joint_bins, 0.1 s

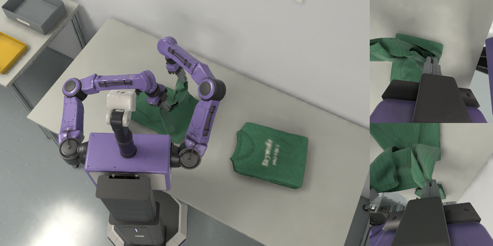R joints 134 21 45 83 -9 -124 19, 501 -207 1039, -23 -35 -91, 90 -44 -6, 4. L joints 93 11 106 105 -49 -97 11, 338 -133 1039, -11 -41 -90, -92 38 -7, 4. Torso joints 695. Base. Camera -528 -237 2582, 45 1 -89, 3 -100 1

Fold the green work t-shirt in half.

130 132 124 131 129 127 129 4 127 123 128 123 129 126 126 4 129 128 128 131
